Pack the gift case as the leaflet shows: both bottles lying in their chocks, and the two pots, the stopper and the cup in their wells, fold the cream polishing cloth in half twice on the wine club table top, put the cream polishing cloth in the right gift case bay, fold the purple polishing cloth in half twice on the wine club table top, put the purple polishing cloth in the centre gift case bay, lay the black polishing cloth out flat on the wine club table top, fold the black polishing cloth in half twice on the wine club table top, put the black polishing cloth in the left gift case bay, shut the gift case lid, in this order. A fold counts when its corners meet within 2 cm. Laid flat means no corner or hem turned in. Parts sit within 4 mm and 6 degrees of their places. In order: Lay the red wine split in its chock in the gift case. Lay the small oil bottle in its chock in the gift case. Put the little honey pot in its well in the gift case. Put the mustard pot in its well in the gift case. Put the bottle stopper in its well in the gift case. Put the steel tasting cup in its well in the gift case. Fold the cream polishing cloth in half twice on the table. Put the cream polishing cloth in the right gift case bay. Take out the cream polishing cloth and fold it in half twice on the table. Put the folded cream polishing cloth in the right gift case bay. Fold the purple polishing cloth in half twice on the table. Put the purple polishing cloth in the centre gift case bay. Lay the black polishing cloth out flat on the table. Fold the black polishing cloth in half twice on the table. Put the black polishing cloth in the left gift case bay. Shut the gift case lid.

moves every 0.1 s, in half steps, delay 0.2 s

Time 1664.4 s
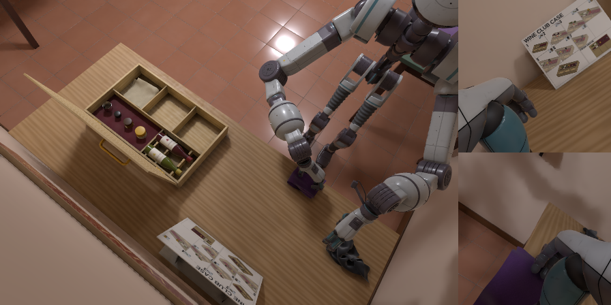C566 R623840366500600499581500441059t520518653i530597654m506597655e577799487 L626794295495600494565508576075t521490653i530395655m505394654e743788357

R509508513
R509506513m500501500
R506508513t502501500
R505508511t502501500
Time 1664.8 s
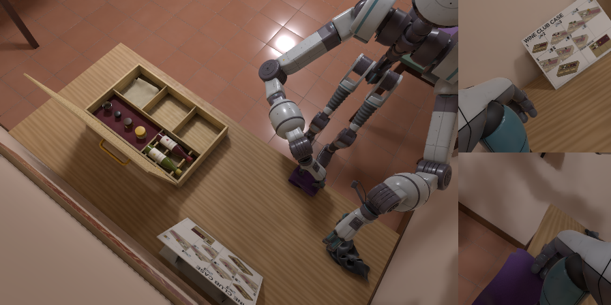C566 R625840368500600499581500441059t521518653i530597654m506597654e577799489 L626794295495600494565508576075t521490653i530395655m505394654e743788357

R503506508
hold
Rt502501500i500501500
hold
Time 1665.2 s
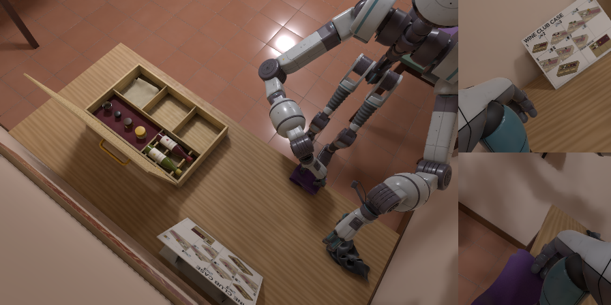C566 R626840370500600499581500441059t521518653i530597654m506597654e577800490 L626794295495600494565508576075t521490653i530395655m505394654e743788357

Rm499500500
R501506502
hold
R500500500
R500496500m501500501
R500492500
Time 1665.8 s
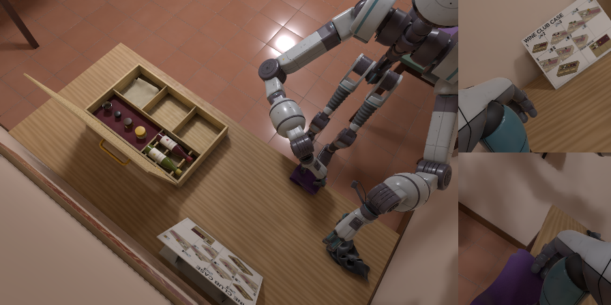C566 R626840370500600500581500441058t521519653i530597654m505597654e577800490 L626794295495600494565508576075t521490653i530395655m505394654e743788357

R500486500t499500500
R500482500t499502500i500498500m500498500
R503486498498504501500t499506500i500496500m500497499
R509494496497508502500t500516498i500490499m500494498
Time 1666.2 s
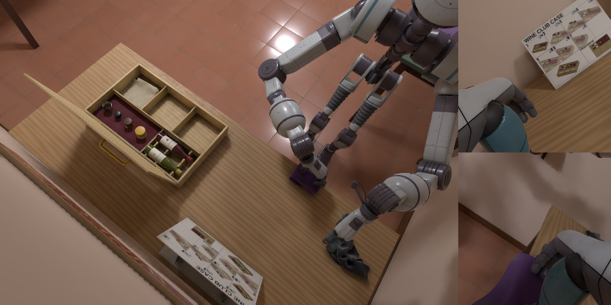C566 R626838370500600500581500441058t523519653i530598654m506597655e576799490 L626794295495600494565508576075t521490653i530395655m505394654e743788357

R514498495497510502500t499500500i500499500m500499500
R515496494496512505500t500499500i500499500m500497500
R515496494495512506500t500496501i500501501m500500501
R517496493493512505500t501511498i500492499m500497499
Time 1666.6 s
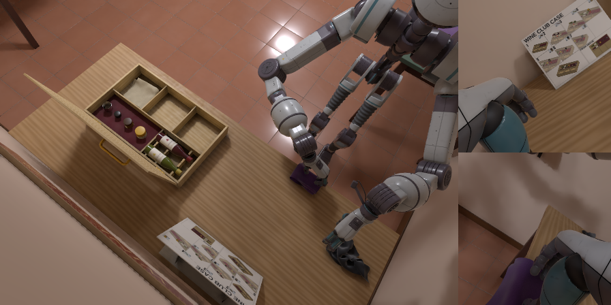C566 R628836370499600498578500437042t522529652i530591654m506593654e576799490 L626794295495600494565508576075t521490653i530395655m505394654e743788357

R515498494495512503500t500499500i500500501m500500501
R515498494495512503500t500501500i500498500m500496500
R514498495493512505500t499500501i500497500m500496500
R515496494493512505500t500506501i500494500m500493500
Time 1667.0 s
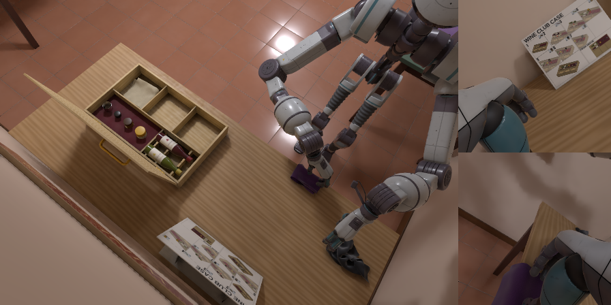C566 R631835368495600495572500431039t522530652i530588654m506592654e577801491 L626794295495600494565508576075t521490653i530395655m505394654e743788357

R514496492493512505500t500505500i500495500
R516498491495512503500t500505500i500496500m500494500
R514498492496514505500t500504500i500494500m500495500
R514500492496512505500t500506500m500495500
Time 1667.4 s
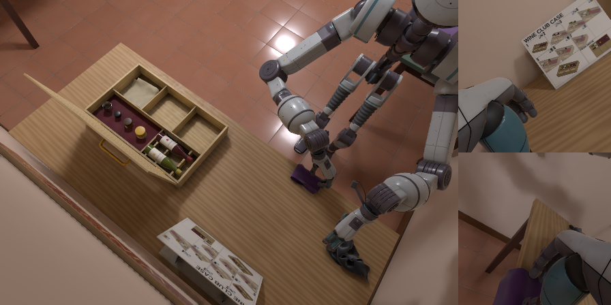C566 R634834366491599492566499425034t522531653i530585655m506586655e579803491 L626794295495600494565508576075t521490653i530395655m505394654e743788357

R517506493495510503500t500504500i500495500m500495500
R518514495497506502500t500504500i500494500m500495500
R514516495t500504500m500495500
R508512497498500501500t500504500i500496500m500496500
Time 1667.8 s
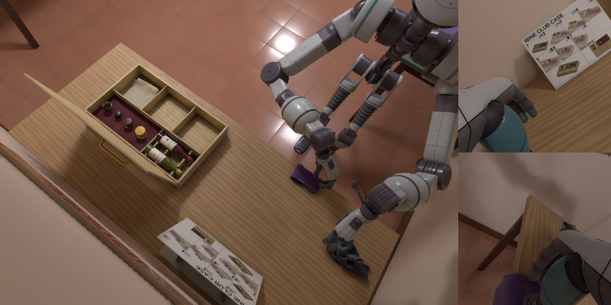C566 R636835365488599490559499419022t522537653i530579655m506580655e581805490 L626794295495600494565508576075t521490653i530395655m505394654e743788357

Rt500506498i500495498m500498499
Rt501513496i500491497m500495498
Rt499501500i500501500m500499500
Rt500502500i500499500m500499500
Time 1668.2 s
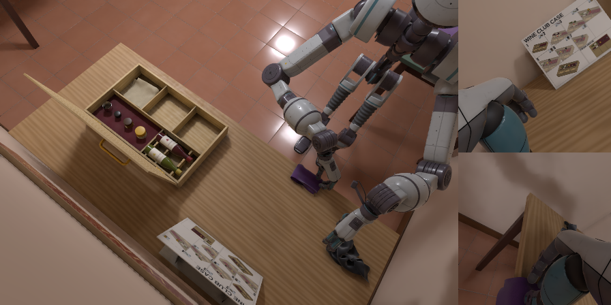C566 R638837364487599489558499419012t522541653i530573654m506575654e582807490 L626794295495600494565508576075t521490653i530395655m505394654e743788357

Rt500505498i500497499m500498499
Rt500496501i500502501m500501501
R500502500
R503508498
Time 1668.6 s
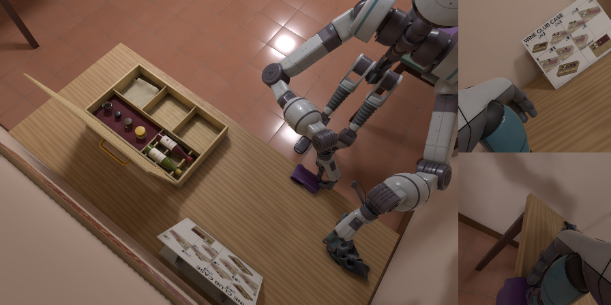C566 R638837364487599489558499419004t522547652i530570653m506572654e582807490 L626794295495600494565508576075t521490653i530395655m505394654e743788357

R504512495m500501500
R505514497i500501500
R502512499
R500510500
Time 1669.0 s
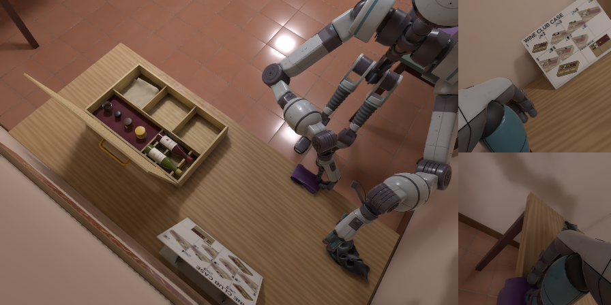C566 R639838364487599489558499419011t522542653i530573655m506574655e583807490 L626794295495600494565508576075t521490653i530395655m505394654e743788357

R500506500
hold
hold
R500504500
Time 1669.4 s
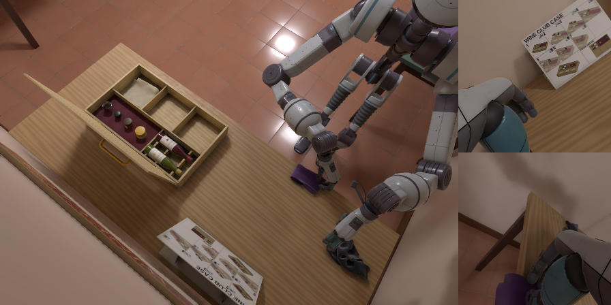C566 R639840363487599489558498419011t521542653i530573654m506574654e583808490 L626794295495600494565508576075t521490653i530395655m505394654e743788357

Rt500501501
Ri500501501
hold
R500504500i500501501
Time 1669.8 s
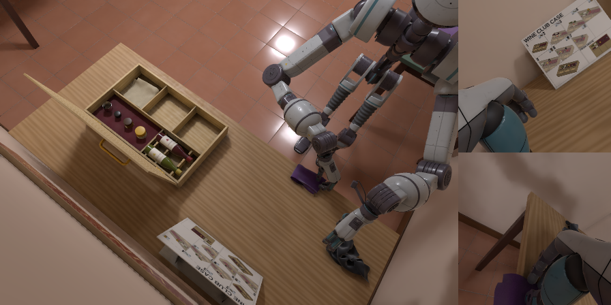C566 R639840363487599489558499419011t521542653i530573654m506574654e583808490 L626794295495600494565508576075t521490653i530395655m505394654e743788357

hold
Rt500500499
hold
Ri501502500
R500506500503500500500
R500506500504502502500i500499500
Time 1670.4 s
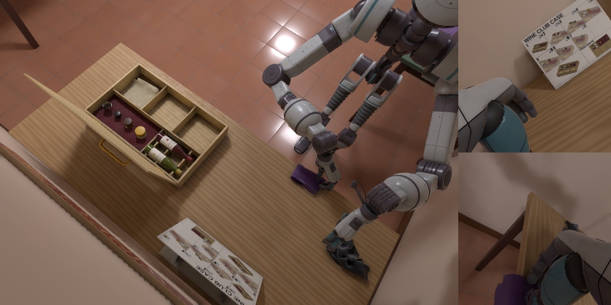C566 R639839363487599489558498419011t521542653i530573655m506574654e583807490 L626794295495600494565508576075t521490653i530395655m505394654e743788357

R502506499t500503499i500496499m500499499
Rt501507498i499494498m500498499
hold
hold
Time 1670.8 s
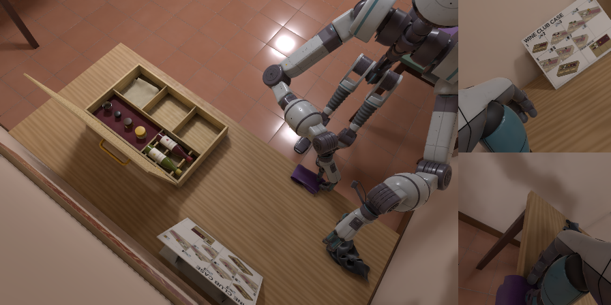C566 R639839363486599490558500418009t521543653i530572654m506573654e584807489 L626794295495600494565508576075t521490653i530395655m505394654e743788357

R499504498i500498500
R500504497
R502502496
hold
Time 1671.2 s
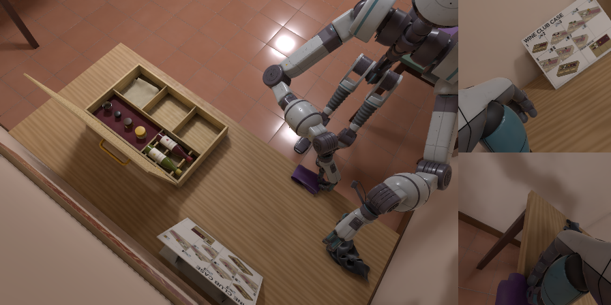C566 R639840363486599491558500418001t522549651i529568653m506572653e584807489 L626794295495600494565508576075t521490653i530395655m505394654e743788357

hold
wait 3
R499498498
R499492498
R499484498
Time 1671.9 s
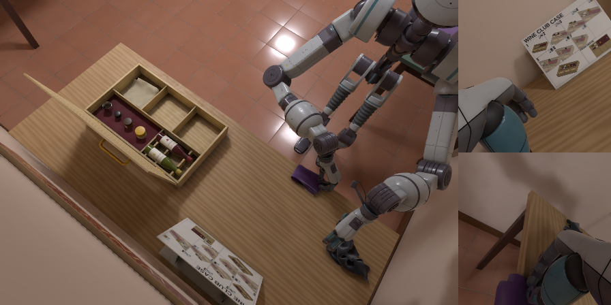C566 R640840363486599491558500418000t522549651i529566653m506572653e584808488 L626794295495600494565508576075t521490653i530395655m505394654e743788357

R500482500t500499501i500501501
R498488501i500501500
R500500500t499495502i500502501m500501501
Rt499499501i500498501m500497501 L500500500
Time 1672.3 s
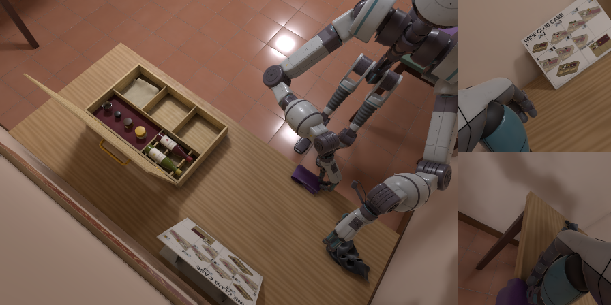C566 R640837362486599491558500418000t522549651i529567653m506572653e584807488 L626794295495600494565508576075t521490653i530395655m505394654e743788357

Rt499502501
Ri500496500m500496500
Rt500504500m500495500
Rt500504500m500495500
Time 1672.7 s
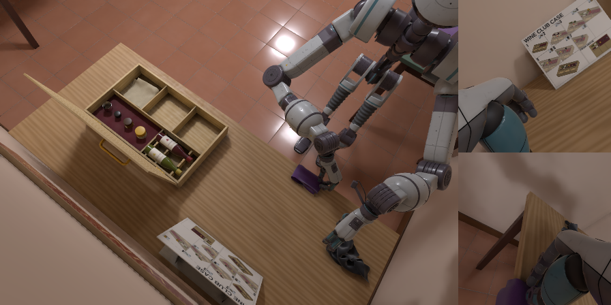C566 R640837362486599491558500418002t521547653i529567655m506570654e584807488 L626794295495600494565508576075t521490653i530395655m505394654e743788357

R500496500t500501500i501500500m500499500
R498490501500498500500t500499500i500502500m500503500
R495486503502496499500t500498500i500502500
R490492507504490495500t500494500i500506500m500506500
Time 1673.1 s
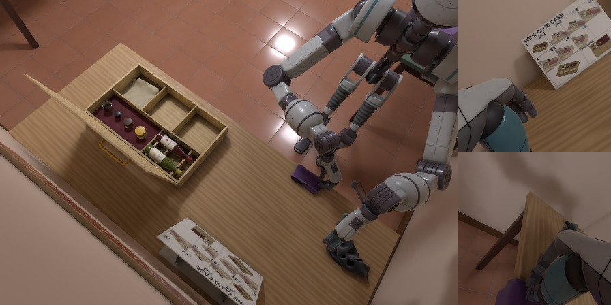C566 R640837363486599491558500418000t521550654i530566655m506565654e584807487 L626794295495600494565508576075t521490653i530395655m505394654e743788357

R486498508505488494500t500498500i500502500m500501500
R482500510505486494500t500496500i500505500m500504500
R482498510505486494500t500499500i500501500m500501500
R481500508507486493500t500495500i500505500m500505500
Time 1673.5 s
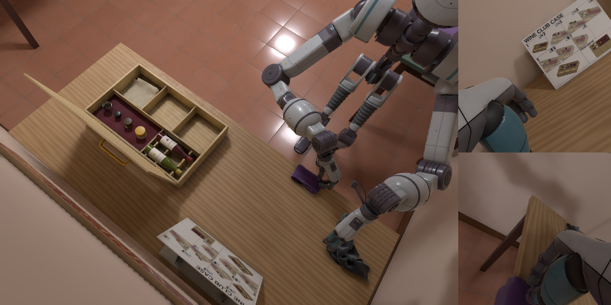C566 R638835364489599492562501422005t521546653i530570655m506571654e582804488 L626794295495600494565508576075t521490653i530395655m505394654e743788357

R483500507507486493500t501498500i500501500m500501500
R483500507507486493500t501495500i500504500m500504500
R483498507504486492500t500499500i500501500m500501500
R483500507505486494500t500496500i500505500m500504500
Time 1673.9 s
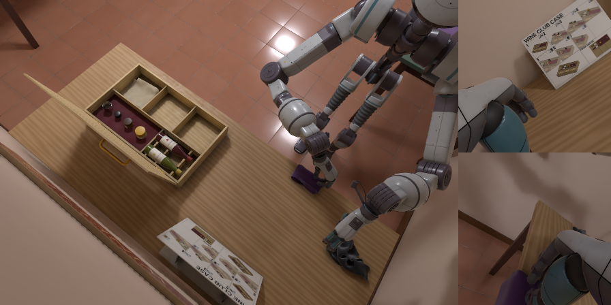C566 R635835366494600495570501429011t521542653i530574655m506574654e579802488 L626794295495600494565508576075t521490653i530395655m505394654e743788357

R487500506505488494500t500499500i500502500m500501500
R491498504504490495500t500495500i500505500m500505500
R494498502502494496500t500493500i500507500m500507500
Rt500490500i500510500m500510500
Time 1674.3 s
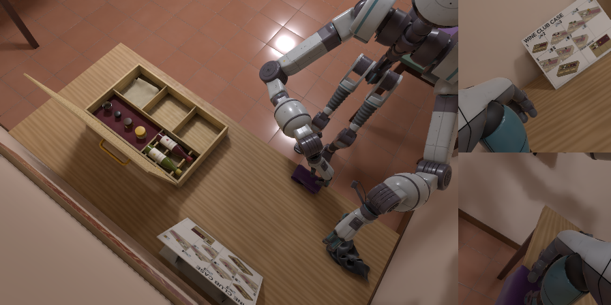C566 R632835367499600498577500436017t521539653i530577655m506577654e578800488 L626794295495600494565508576075t521490653i530395655m505394654e743788357

Rt500489500i500511500m500511500
hold
hold
hold
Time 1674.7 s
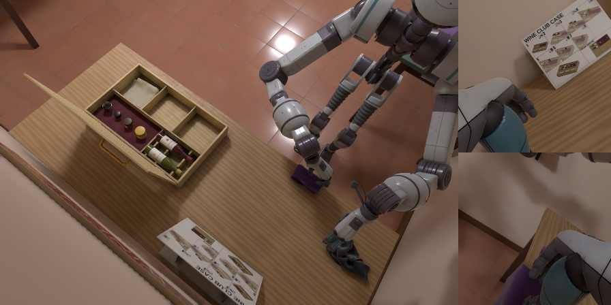C566 R631835368501600499578499438036t521530654i530587655m506587654e578800488 L626794295495600494565508576075t521490653i530395655m505394654e743788357

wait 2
R500502500
R500510500501500502500
R498520501
R498524501
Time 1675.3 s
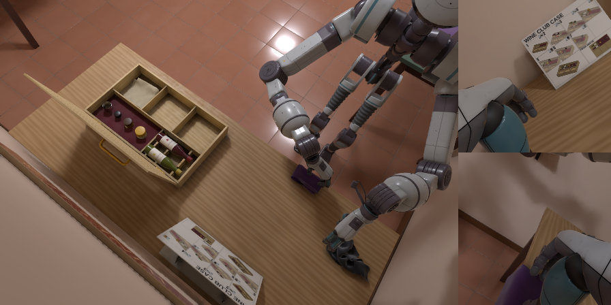C566 R631835368501600499578499438045t521526653i530591655m506591654e578800488 L626794295495600494565508576075t521490653i530395655m505394654e743788357

R498522501
R500516500
R500510500
R500508500
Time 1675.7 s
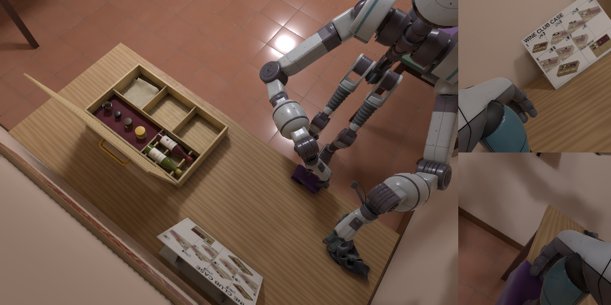C566 R630839368500600500578500438045t521526653i530591655m506591654e579801488 L626794295495600494565508576075t521490653i530395655m505394654e743788357

hold
hold
R500506500
hold
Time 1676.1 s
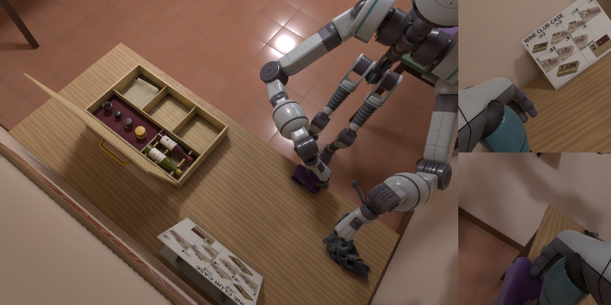C566 R631840368500600499578499438045t521525653i530590655m506590654e579801488 L626794295495600494565508576075t521490653i530395655m505394654e743788357

hold
hold
hold
R499506498501502502500t501499499m500501501
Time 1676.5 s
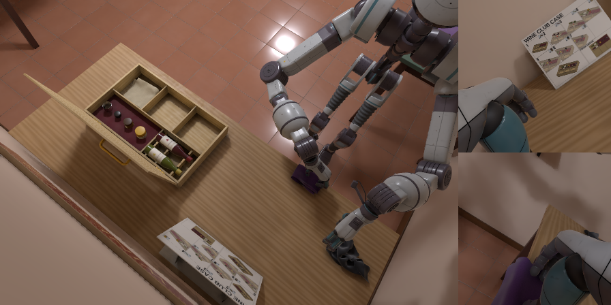C566 R631840368500600499578499438045t521525653i530590655m506590654e579801488 L626794295495600494565508576075t521490653i530395655m505394654e743788357

R498506497501504502500i500501500
R495506493500506500500
R493506490500506500500
R492506489501508502500t499501501
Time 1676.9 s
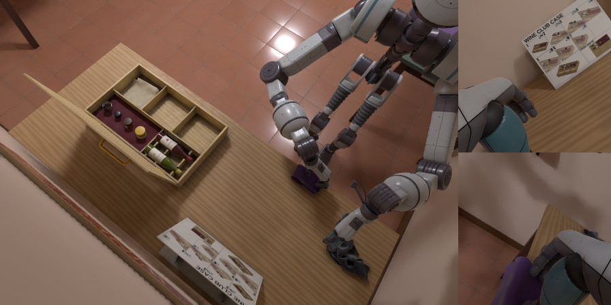C566 R630840367500600500577500437045t522525653i530590654m506590654e579801488 L626794295495600494565508576075t521490653i530395655m505394654e743788357

R491506487501510502500
R491506487501510502500
R491506487501510502500
R489506488501510502500
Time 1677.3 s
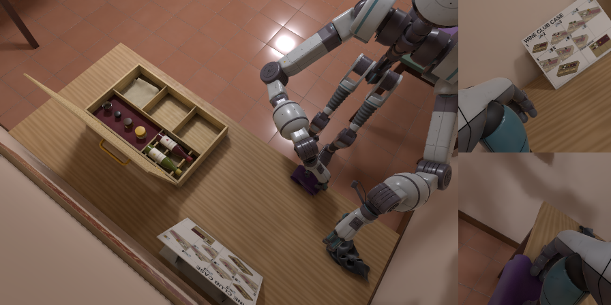C566 R629840365500600499574499433045t521525653i530591654m506590655e579802488 L626794295495600494565508576075t521490653i530395655m505394654e743788357

R489506488500510500500
R489506488500510500500
R491506487501510502500
R491506487501510502500t500500499m499502500
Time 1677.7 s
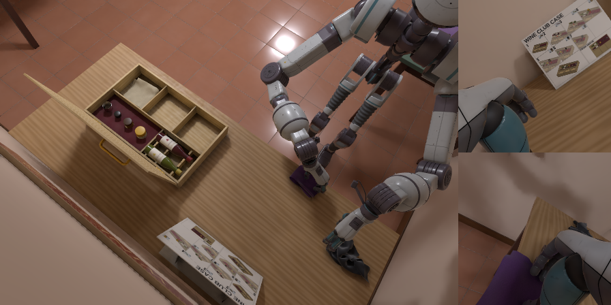C566 R628840363500600499569499428045t521525654i530591654m506591655e580802487 L626794295495600494565508576075t521490653i530395655m505394654e743788357

R491506487500510500500
R491506487500510500500
R491506487501510502500i500501501
R492506489501508502500t500500501m500501501
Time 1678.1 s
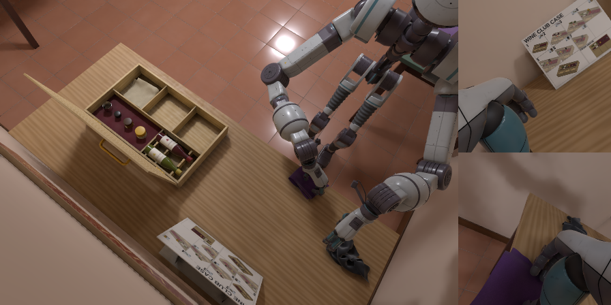C566 R626840360500600499564499423045t521526653i530591654m505591654e580802486 L626794295495600494565508576075t521490653i530395655m505394654e743788357

R492506489501508502500t500501500i500499500m501500500
R491506491501506502500t500505500i500496499m501498500
R493506493501506502500t500507499i500495499m500497499
Rt500504500i500497500m500498500
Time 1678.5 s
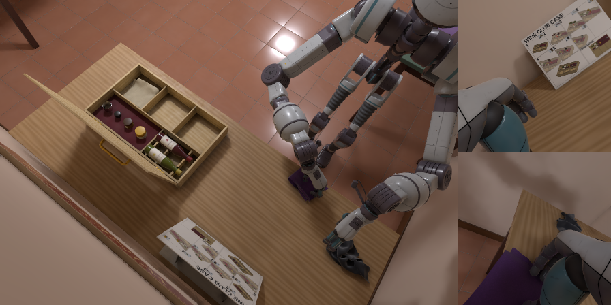C566 R625839358500600500560499420045t521526653i530590655m505591655e581802485 L626794295495600494565508576075t521490653i530395655m505394654e743788357

hold
Rm500499500
R498506501t500499500m500499500
R500500500500500500500
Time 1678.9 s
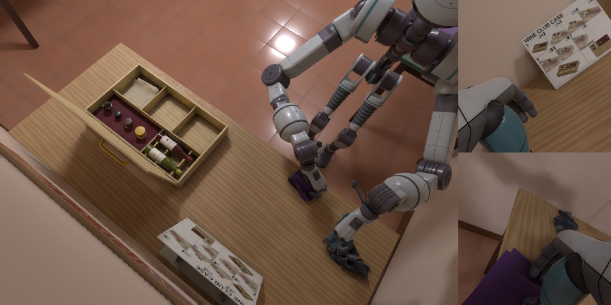C566 R624840357500600500558500418037t522530653i530587654m506589654e581802485 L626794295495600494565508576075t521490653i530395655m505394654e743788357

R498498501
R498496501t500499500i500501500
R498486501t500498500
R500478500t500499500
R504482499500504503500
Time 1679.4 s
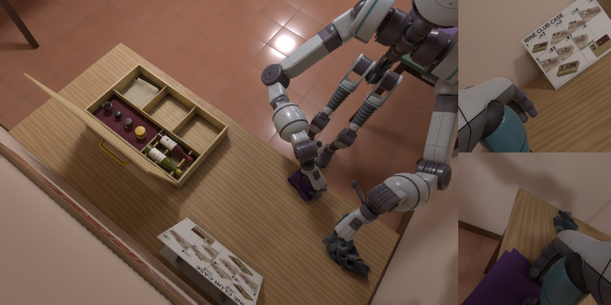C566 R624839357500600500558500418038t521529653i530587654m506588654e581802485 L626794295495600494565508576075t521490653i530395655m505394654e743788357

R510492500500510503500i500499500
R517498503498516504500t500501500
R518498502498520504500t501508499i500495499m500498500
R521498502499522506500t500502500i500498500
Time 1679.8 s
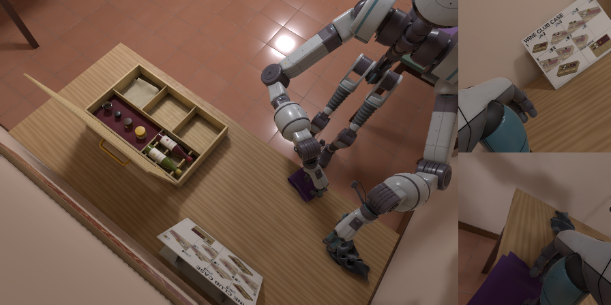C566 R625836357499600499554500416039t521528653i530587654m506588654e580802485 L626794295495600494565508576075t521490653i530395655m505394654e743788357

R520498501497522507500t500503500i500498500m500499500
R523498501497522507500t501512497i500492498m500496499
R523498501497522507500t500500501i500499501m500499501
R521498502497522507500t500498501i500501501m500501501
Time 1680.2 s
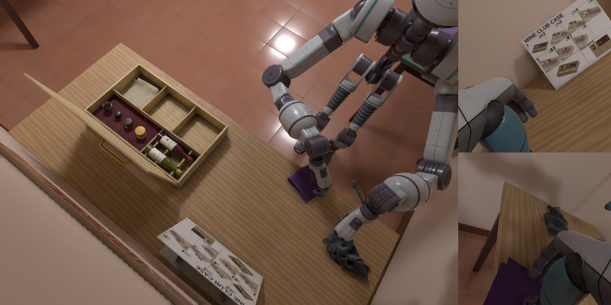C566 R629835357495600498540501408033t522532653i530584654m506586654e582804486 L626794295495600494565508576075t521490653i530395655m505394654e743788357

R521498502496522505500t500503500i500498500m500498500
R521496502496522505500t499499501i500499500m500498500
R521494502497522507500t500502500i500497500m500499500
R519496503499522506500t500509498i500493499m500497499
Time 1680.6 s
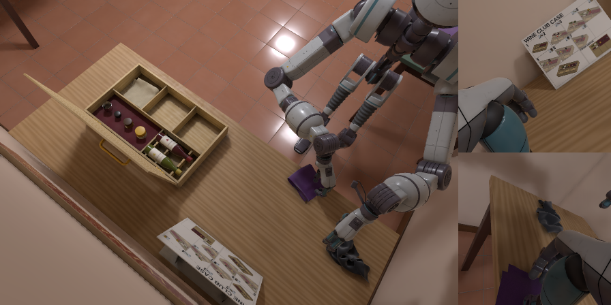C566 R633835358491600497525500403026t522537653i530581654m506584654e586808485 L626794295495600494565508576075t521490653i530395655m505394654e743788357

R521498502499522506500t500501500i500499500m500498500
R521498502497522507500i499500500m500499500
R523498501497522507500t500502500i500498500m500499500
R523502501497522507500t500498501i500501501m500500501
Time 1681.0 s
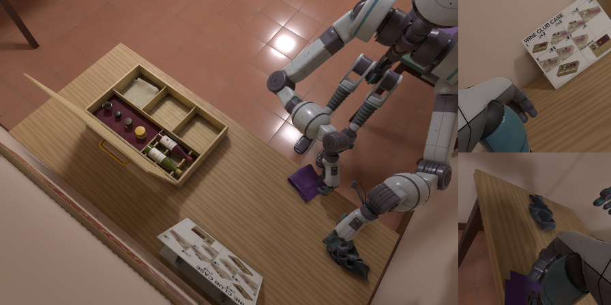C566 R637834358487599498509499400018t522541652i530577654m506582654e590811484 L626794295495600494565508576075t521490653i530395655m505394654e743788357

R521508502499520506500t500502500i500498500m500496500
R517514500i500499500m500496500
R513518498500504503500m500495500
R506514498t500505499i500496499m500499500e502500499
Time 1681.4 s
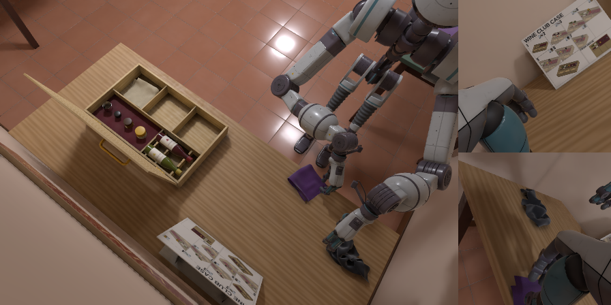C566 R641835359483599499495498400019t522539653i530577655m506580654e596815481 L626794295495600494565508576075t521490653i530395655m505394654e743788357

Rt501512497i500492498m500497499
R499500498t500500501i500500501m500498500
Rt500502499i500499499m500497499
Rt499493502i500504502m500500501
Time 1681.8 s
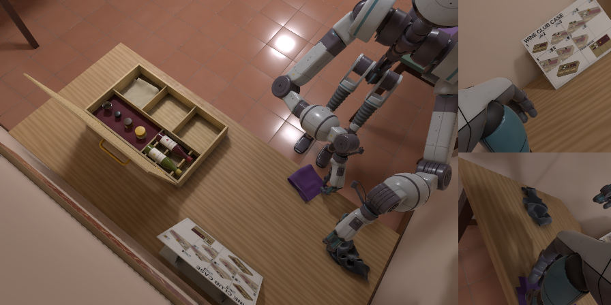C566 R642837358482598499494497400007t522547651i530571653m506576654e597816480 L626794295495600494565508576075t521490653i530395655m505394654e743788357

Ri500502501
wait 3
R503504500
R504510499
R506512498
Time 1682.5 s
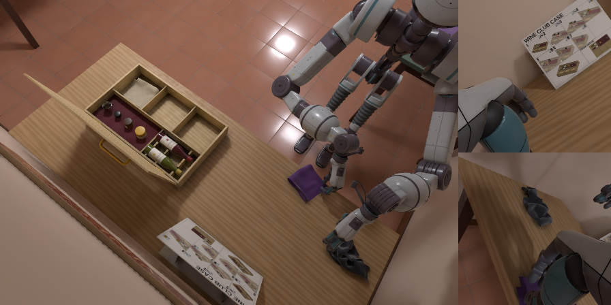C566 R643837358482598499494498400014t521541653i530575655m506576655e597816480 L626794295495600494565508576075t521490653i530395655m505394654e743788357

R504510499
R503508500
R500506500
R500504500
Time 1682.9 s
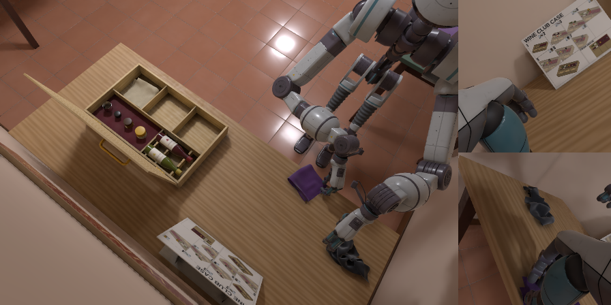C566 R644839358482598499494498400014t521541653i530575655m506576655e598817480 L626794295495600494565508576075t521490653i530395655m505394654e743788357

R500506500
hold
R498504501i500501500
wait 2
Ri500501500
hold
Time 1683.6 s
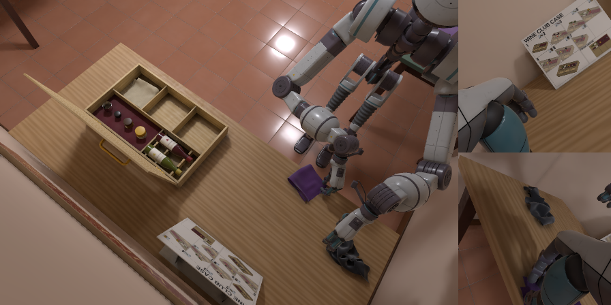C566 R644839358482598498494497400014t521541653i530575655m506576655e598817481 L626794295495600494565508576075t521490653i530395655m505394654e743788357

hold
R500504500498500501500i500501500
R498504501496500501500
R500504503
Rt500502500i500499500m500498500
R500504497
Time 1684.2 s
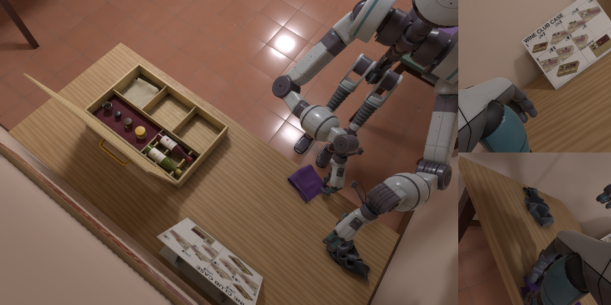C566 R644839358482598496494495400015t521541653i530576655m506576655e598817482 L626794295495600494565508576075t521490653i530395655m505394654e743788357

R499504496t501505499i500496499m500498499
R498504494t501508498i500495499m500497499
R498504494
R499504496
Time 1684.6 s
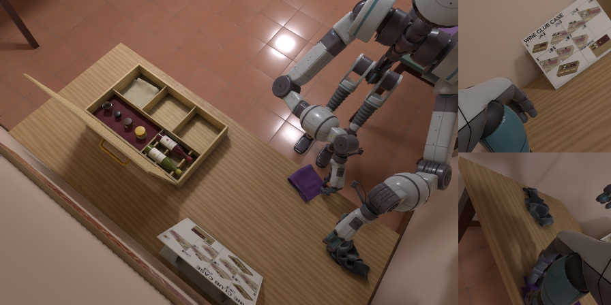C566 R644840358482598497494495400010t521543653i530573654m506574654e598818482 L626794295495600494565508576075t521490653i530395655m505394654e743788357

hold
R499504498t500502500i500499500
Rm500499500
hold
Rt500502500i500499500m500498500
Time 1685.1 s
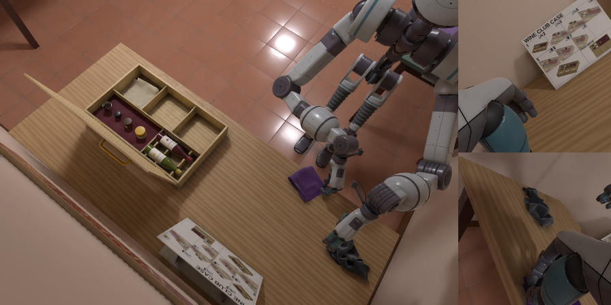C566 R643840357482598496494495400001t522549652i530569653m506571654e598817481 L626794295495600494565508576075t521490653i530395655m505394654e743788357

hold
hold
R500496500t500502500i500498500m500499500
R500488500m500499500
R500482500
